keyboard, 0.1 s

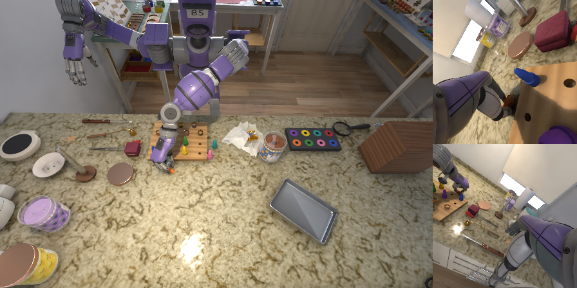R -491 487 680, 0 100 0, -7 0 -100, 96, tips 15 -12 123, 21 106 124, 4 106 125, -13 107 122. L -162 678 363, 27 94 -21, 61 0 79, 4, tips 15 -34 124, 16 -61 126, 7 -45 64, -10 -42 57. Base. Camera 694, 3 82 58, 100 -4 0

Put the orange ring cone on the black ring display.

L> x4
